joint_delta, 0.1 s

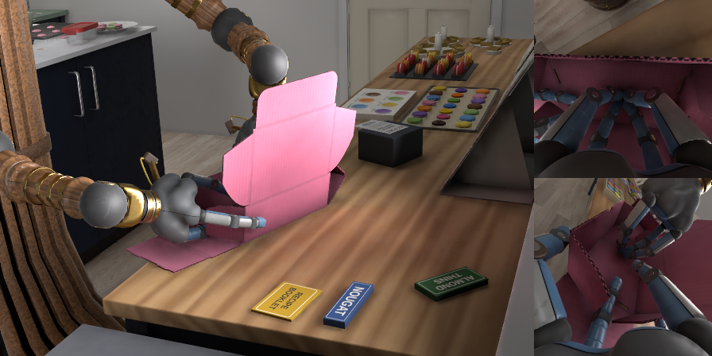R joints 71 -9 -50 100 63 -90 4, 587 -92 841, 37 87 -34, 92 -39 0, 187, tips 0 -111 171, 32 5 189, 0 95 180, -18 2 185. L joints 36 51 -91 95 57 -84 -9, 623 21 823, -1 -18 -98, -38 91 -16, 8, tips 0 13 178, 14 0 179, 0 -14 179, -14 0 179. Torso joints 418. Base. Camera 1238 -1339 1411, -38 86 -34, 92 39 -5

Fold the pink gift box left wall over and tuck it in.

R503505497477523504483486t500501500i500500500m500491502r486502504 L500497498494500505496512t500511506i500500500m500500500r500500500 T499 B500500500
